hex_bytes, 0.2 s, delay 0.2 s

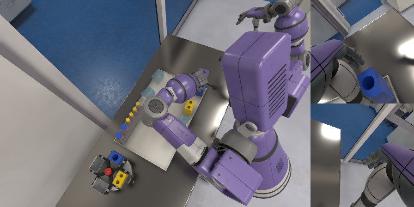R 410 747 748, 0 100 0, -56 0 83, 96, tips 15 -12 123, 21 106 124, 4 106 125, -12 107 122. L 175 911 524, 0 100 0, -37 0 -93, 78, tips 15 0 125, 24 -93 126, 6 -93 125, -10 -40 66. Base. Camera 1030, -10 91 41, 99 11 0

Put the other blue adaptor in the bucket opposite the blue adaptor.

8008008008008008000008008008008008008008008008008008008008027FB820800800800306800800800800800800800800800800800800800800800
